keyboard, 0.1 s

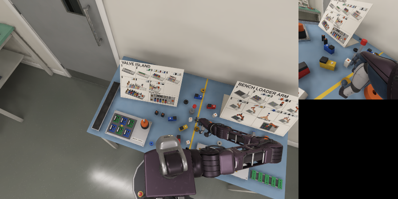R 271 1193 335, -40 91 -10, -23 0 97, 30, tips 13 10 91, 13 69 92, 5 36 62, -8 34 56, -18 33 50. Base. Camera 2076, -3 91 41, 100 3 0

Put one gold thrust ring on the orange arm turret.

> d3 f4
